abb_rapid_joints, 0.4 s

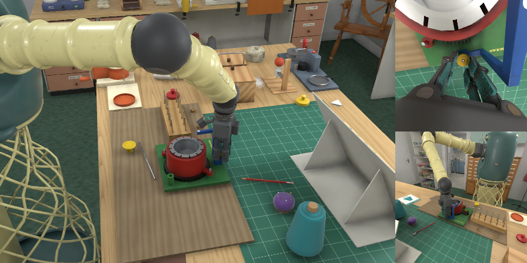R joints 110 47 37 104 -84 -50 85, 699 -336 72, 0 0 -100, 60 80 0, 24. Torso joints 845. Base. Camera 218 -1276 919, 31 75 -58, 92 -38 0
MoveAbsJ [109.8,47.1,36.7,104.3,-84.4,-50.0,85.4], vmax, fine, tool0;
g_MoveTo 24.4;
Set_torso [845.4];
Set_base [0.0,0.0,0.0];

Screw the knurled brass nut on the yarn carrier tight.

MoveAbsJ [110.8,47.2,35.4,104.9,-84.1,-49.2,107.8], vmax, fine, tool0;
g_MoveTo 19.0;
Set_torso [844.5];
